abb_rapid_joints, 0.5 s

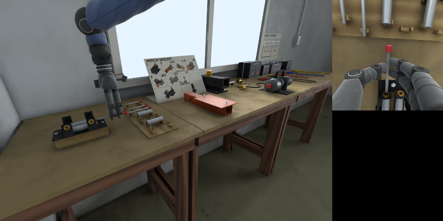R joints 103 -5 -118 68 -71 27 -28, 831 171 63, -10 -3 -99, -98 -18 10, 2, tips 0 -12 176, 15 12 178, -15 12 178. Torso joints 705. Camera 177 155 311, 88 -30 -37, -34 -94 -5
MoveAbsJ [102.6,-4.6,-117.9,68.3,-70.8,26.6,-27.7], vmax, fine, tool0;
g_MoveTo 1.5;
Set_thumb [0.0,-12.2,176.1];
Set_index [15.2,11.6,178.5];
Set_middle [-15.2,12.0,177.8];
Set_torso [705.0];

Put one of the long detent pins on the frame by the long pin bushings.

MoveAbsJ [102.5,-6.6,-117.8,66.7,-70.9,27.2,-27.1], vmax, fine, tool0;
g_MoveTo 0.5;
Set_thumb [0.0,2.7,169.1];
Set_index [15.2,-3.4,172.5];
Set_middle [-15.2,-1.1,171.7];
